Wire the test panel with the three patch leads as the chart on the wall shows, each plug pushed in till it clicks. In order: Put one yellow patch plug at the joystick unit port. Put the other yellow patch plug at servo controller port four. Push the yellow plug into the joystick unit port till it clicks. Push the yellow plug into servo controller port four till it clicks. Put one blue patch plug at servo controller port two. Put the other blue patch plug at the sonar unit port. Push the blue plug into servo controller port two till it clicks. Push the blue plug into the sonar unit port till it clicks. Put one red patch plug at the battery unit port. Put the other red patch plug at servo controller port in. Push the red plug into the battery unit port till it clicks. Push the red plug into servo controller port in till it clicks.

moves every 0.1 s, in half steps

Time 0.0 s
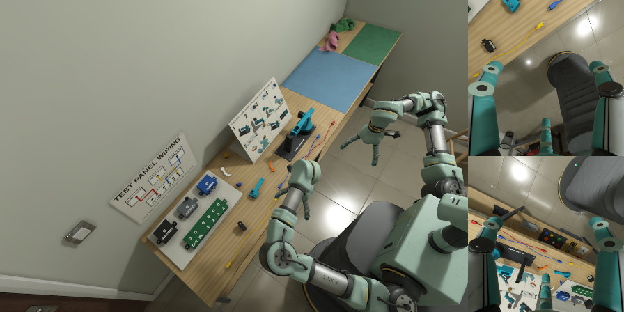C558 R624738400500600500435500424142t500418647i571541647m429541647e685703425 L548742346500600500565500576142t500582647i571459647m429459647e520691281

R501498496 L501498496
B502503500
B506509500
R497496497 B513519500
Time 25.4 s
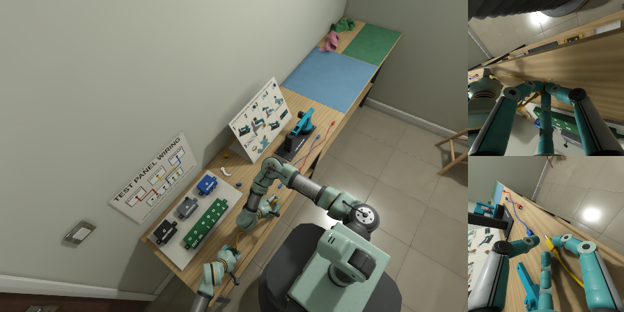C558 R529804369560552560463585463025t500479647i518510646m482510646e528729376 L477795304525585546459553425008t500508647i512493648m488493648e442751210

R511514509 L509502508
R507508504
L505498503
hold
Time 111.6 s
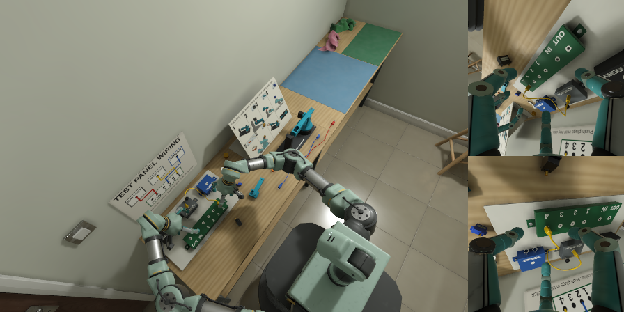C558 R464781368469594490411467467081t500451647i542525647m458524647e549743391 L426773331534592521422540452104t500560647i552470647m448470646e437722255

R565442514506474492500
R573456513506472492500
R577472514508470491500
R584482514507468489500
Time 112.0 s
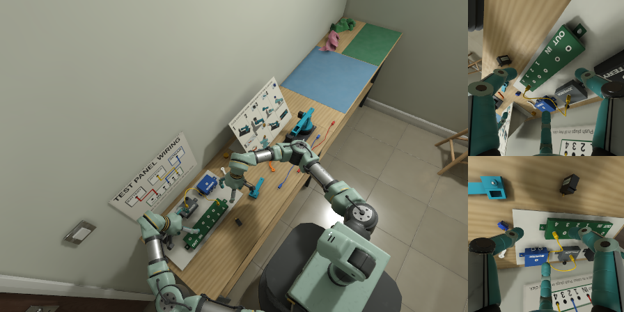C558 R478773371476596489418474449081t500451647i542525647m458524647e556735396 L426773331534592521422540452104t500560647i552470647m448470646e437722255

R586486516507468489500
R588488515507468489500
R588488515505468490500
R588488515507468489500
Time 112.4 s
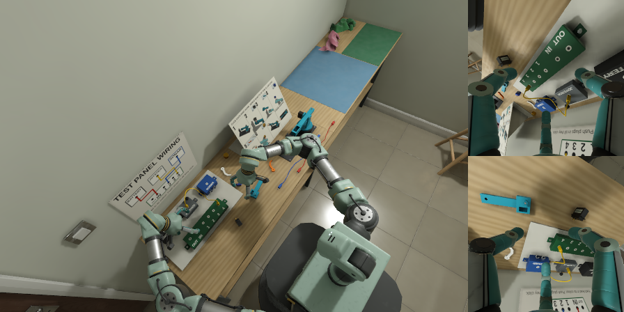C558 R494771374484598489429481433081t500451647i542525647m458524647e567730401 L426773331534592521422540452104t500560647i552470647m448470646e437722255

R590488514507470489500
R590488513507470489500
R590488514505470490500
R579488514506472492500
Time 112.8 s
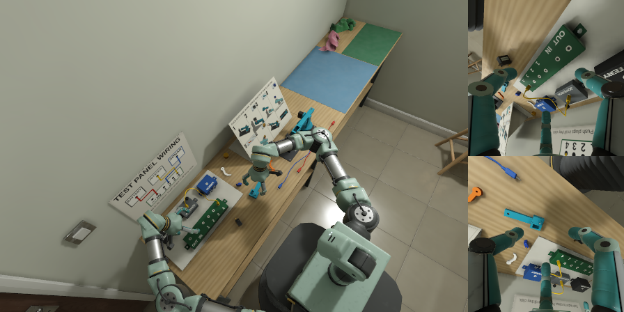C558 R510769377492599491442488420081t500451647i543525647m458524647e578726405 L426773331534592521422540452104t500560647i552470647m448470646e437722255

R564492512504476493500
R542496506505484494500
hold
R508498500
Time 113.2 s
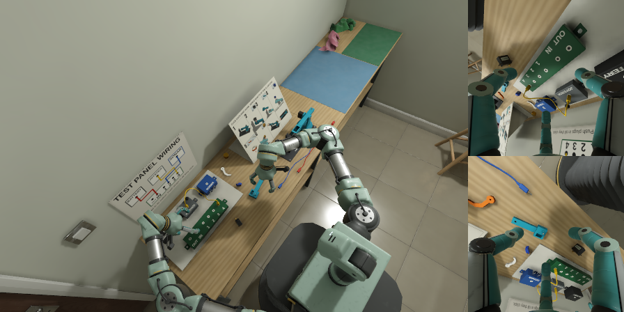C558 R517769379495600493449492414081t500451647i543525647m458524647e584723406 L426773331534592521422540452104t500560647i552470647m448470646e437722255

hold
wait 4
R499498496
hold
hold
